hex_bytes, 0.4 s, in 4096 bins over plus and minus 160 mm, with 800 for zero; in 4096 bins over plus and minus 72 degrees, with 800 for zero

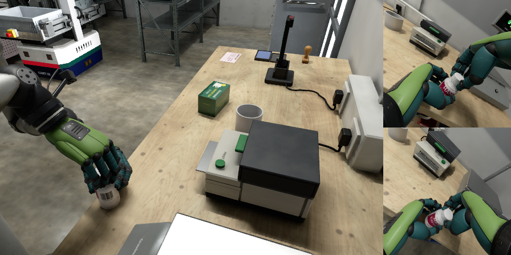R -193 400 388, 0 100 0, 96 0 -27, 19, tips 6 31 122, 25 64 125, 4 67 126, -12 60 122, -28 63 109. L -193 441 390, 19 38 -91, -98 0 -21, 37, tips 14 -20 124, 21 -72 126, 4 -73 125, -12 -72 121, -28 -68 110. Camera 502, -1 59 81, 100 1 0

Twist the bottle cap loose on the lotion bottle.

80380280A803809787FAF8267FA81080A85B8378077E77F4800800800800800800800800800800800800C4E800800800800800800800800800800800800800800800
